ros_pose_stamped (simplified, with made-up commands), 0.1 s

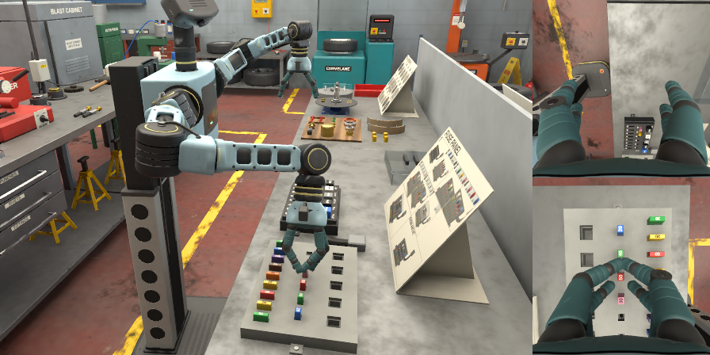R 406 -515 952, -5 -41 -91, -99 11 1, 0, tips 19 -3 130, 19 6 131, -19 17 131, -19 -17 131. L 381 308 1129, 0 0 -100, 99 -11 0, 112, tips 19 66 131, 19 -66 131, -19 -66 131, -19 66 131. Base. Camera 396 -1248 1473, -8 91 -40, 100 8 -1
right_pose: {position: {x: 0.4060, y: -0.5151, z: 0.9524}, orientation: {x: 0.653, y: -0.727, z: 0.139, w: 0.160}}
right_gripper: {position: 0.0000}
right_thumb: {thumb_x: 0.0186, thumb_y: -0.0035, thumb_z: 0.1296}
right_index: {index_x: 0.0186, index_y: 0.0056, index_z: 0.1313}
right_middle: {middle_x: -0.0186, middle_y: 0.0167, middle_z: 0.1312}
right_ring: {ring_x: -0.0186, ring_y: -0.0171, ring_z: 0.1313}
left_pose: {position: {x: 0.3810, y: 0.3084, z: 1.1290}, orientation: {x: -0.745, y: -0.667, z: 0.001, w: 0.002}}
left_gripper: {position: 0.1117}
left_thumb: {thumb_x: 0.0186, thumb_y: 0.0661, thumb_z: 0.1310}
left_index: {index_x: 0.0186, index_y: -0.0661, index_z: 0.1310}
left_middle: {middle_x: -0.0186, middle_y: -0.0661, middle_z: 0.1310}
left_ring: {ring_x: -0.0186, ring_y: 0.0661, ring_z: 0.1310}
base: {forward: 0.0000, left: 0.0000, turn_left: 0.000}

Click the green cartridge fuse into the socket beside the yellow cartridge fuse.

right_pose: {position: {x: 0.4009, y: -0.5642, z: 0.9347}, orientation: {x: 0.653, y: -0.726, z: 0.144, w: 0.164}}
right_thumb: {thumb_x: 0.0186, thumb_y: 0.0202, thumb_z: 0.1150}
right_index: {index_x: 0.0186, index_y: -0.0349, index_z: 0.0965}
right_middle: {middle_x: -0.0186, middle_y: 0.0166, middle_z: 0.1312}
right_ring: {ring_x: -0.0186, ring_y: -0.0174, ring_z: 0.1312}
left_pose: {position: {x: 0.3810, y: 0.3084, z: 1.1289}, orientation: {x: -0.745, y: -0.667, z: 0.001, w: 0.002}}
base: {forward: 0.0000, left: 0.0001, turn_left: 0.000}
